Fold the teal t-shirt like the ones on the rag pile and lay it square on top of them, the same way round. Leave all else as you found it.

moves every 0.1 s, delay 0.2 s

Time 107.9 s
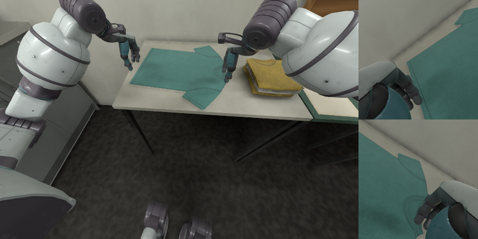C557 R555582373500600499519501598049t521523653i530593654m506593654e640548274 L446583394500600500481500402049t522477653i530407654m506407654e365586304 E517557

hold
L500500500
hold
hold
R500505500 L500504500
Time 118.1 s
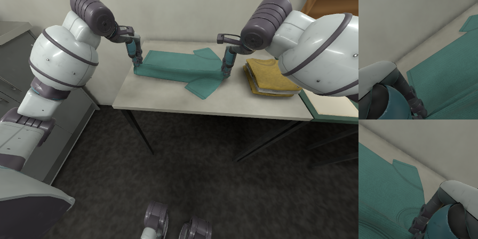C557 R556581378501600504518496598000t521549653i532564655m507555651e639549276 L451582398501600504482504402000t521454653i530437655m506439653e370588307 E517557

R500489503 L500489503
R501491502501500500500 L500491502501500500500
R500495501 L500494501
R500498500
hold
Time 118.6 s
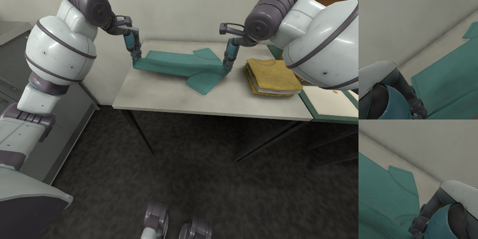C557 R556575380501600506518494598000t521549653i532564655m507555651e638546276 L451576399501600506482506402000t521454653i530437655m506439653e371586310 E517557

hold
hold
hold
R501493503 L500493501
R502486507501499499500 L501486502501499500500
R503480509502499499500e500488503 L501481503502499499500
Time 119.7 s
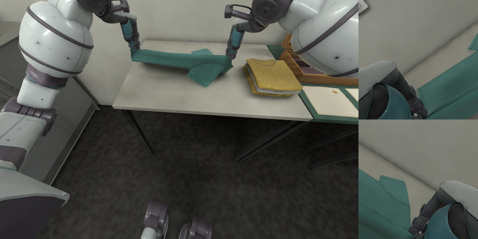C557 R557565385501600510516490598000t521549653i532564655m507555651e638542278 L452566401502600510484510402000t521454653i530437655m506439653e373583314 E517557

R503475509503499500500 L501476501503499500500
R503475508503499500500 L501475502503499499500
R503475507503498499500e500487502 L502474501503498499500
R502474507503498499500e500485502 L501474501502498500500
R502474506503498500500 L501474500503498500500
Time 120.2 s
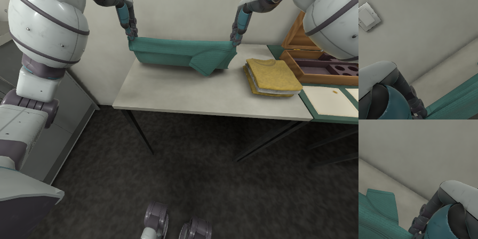C557 R559554389502599514514486598000t521549653i532564655m507555651e637537280 L452555402502599514486514402000t521454653i530437655m506439653e376579319 E517557

R501473505504498500500 L500473500503499500500
R501474503503498500500 L501474500503499500500
R501474502503499499500 L501475500503498500500
R501474501503499499500 L501475499503498500500e503486508
R500476500503499500500 L500475498503500499500e495480504
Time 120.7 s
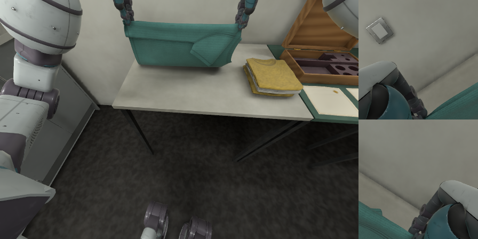C557 R560539392502598519510481598000t521549653i532564655m507555651e637531281 L453540402502598519490519402000t520454653i530437655m506439653e379573324 E517557

R500475499503500500500 L500475498503500499500e490475502
R500475498503500500500 L499475498e493478504
R500475498503500500500 L500476497502500500500e498483505
R501478498502500500500 L500477497503500500500e496482503
R501478498503500500500 L500477497503500500500e490478500
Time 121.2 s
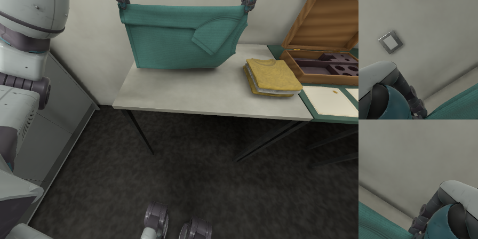C557 R560526392503597524509476597000t521549653i532564655m507555651e636526281 L453527402503597524491524403000t520454653i530437655m506439653e377563327 E517557

R500478497503500499500 L499477496503500499500e493481501
R500478496 L499479495e499487503
R499479496502500500500 L499480495502501499500e501490503
R500481496502500500500 L499481496502500500500e495485500
R500483495502500500500 L499482495503500500500e490480497
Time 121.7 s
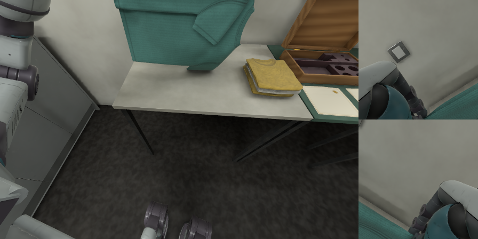C557 R560515390503596528509472596000t521549653i532564655m507555651e636521281 L453516400503596528491528404000t520454653i530437655m506439653e376554329 E517557

R500482494502500500500 L500482495e492483498
R499484494502500500500 L499484494502500499500
R499484494502500500500 L499485495502500499500
R499487494502500500500 L499487495502500500500
R499487494502500499500 L499487496e499491501
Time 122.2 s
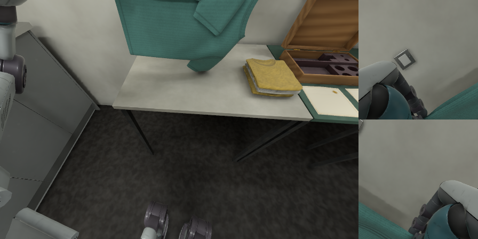C557 R560507388503595531509468594000t521549653i532564655m507555651e636517281 L453508398503595531491532406000t520454653i530437655m506439653e373547329 E517557

R499489495 L500488496501500500500e497489500
R500493496501500500500 L499493497501500500500e494492497
Le497497498
hold
R500501501
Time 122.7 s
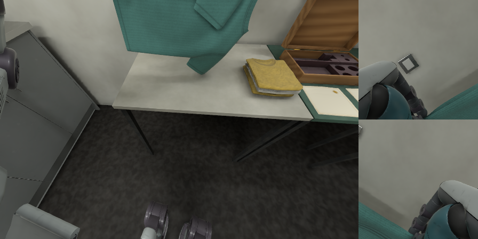C557 R559501386504594534509466593000t521549653i532564655m507555651e636514280 L452502396503594534491534406000t520454653i530437655m506439653e372543329 E517557

hold
L500499500
hold
hold
hold
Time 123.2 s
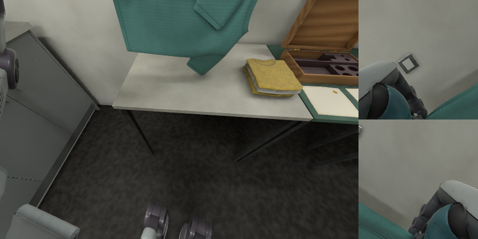C557 R559501386504594534509466593000t521549653i532564655m507555651e636515280 L452502396503594534491534406000t520454653i530437655m506439653e372543329 E517557

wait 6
R500500503 L500500504
R500500507 L501500507
R501501510 L501501510
R501501511e498498502 L501501511
R501501512 L501502512
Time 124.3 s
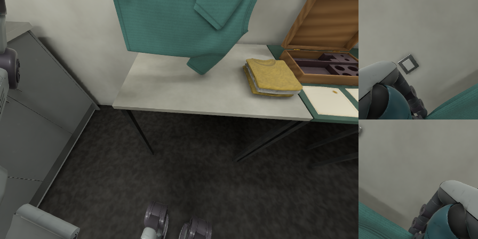C557 R559501387504594534509466593000t521549653i532564655m507555651e636515280 L453502397503594534491534406000t520454653i530437655m506439653e373543329 E517557

R501501512 L501501512
R501503513 L501502513
R501504514 L501503515
R501505516 L501506516
R501508517 L501508517
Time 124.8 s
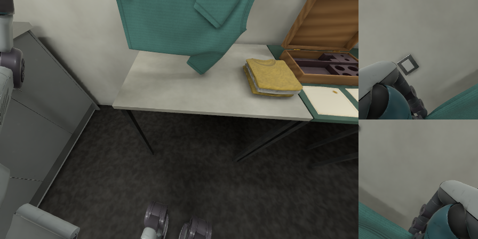C557 R560502393504594534509466594000t521549653i532564655m507555651e634514283 L453503403503594534491534406000t520454653i530437655m506439653e375543331 E517557

R502512518 L502511517
R502515518 L502514518
R502517518 L502517519501500500500
R501518519e496507505 L501519519
R502520519e497507504 L501521519
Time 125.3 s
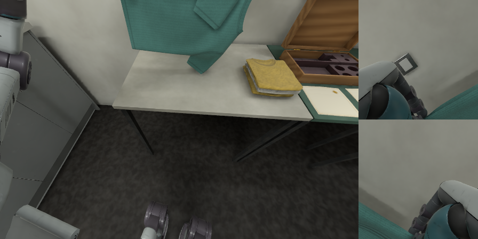C557 R561507402504594534509466594000t521549653i532564655m507555651e631517286 L454508412503594533491534406000t520454653i530437655m506439653e377546332 E517557

R502521520 L501521519
R502521520 L502521520e500508498
R502520520 L502520520
R502519519 L501519519
R502519518 L501519519
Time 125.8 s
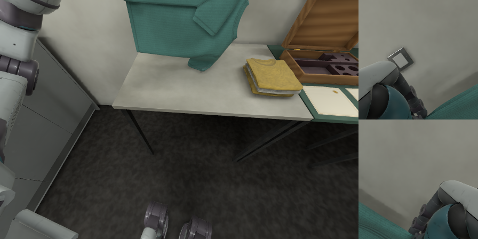C557 R561517411504594534509466594000t521549653i532564655m507555651e629521289 L455518422503594534491534406000t520454653i530437655m506439653e378551331 E517557

R502518519 L502519519
R501518519 L502519519
R501519519 L502518519
R502519518 L502519518
R503518517e494505506 L501518517
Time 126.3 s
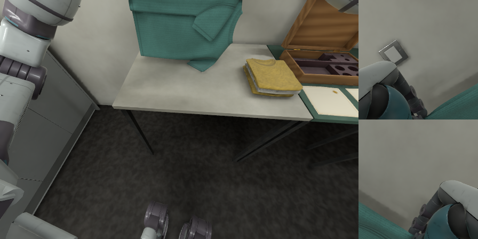C557 R562527421504594534509466594000t521549653i532564655m507555651e625527292 L456527431503594534491534406000t520454653i530437655m506439653e379555331 E517557

R502518517 L501517517
R501517516 L501517517e502505500
R501517516 L502517516
R502516515 L501517515
R501516514 L502516514
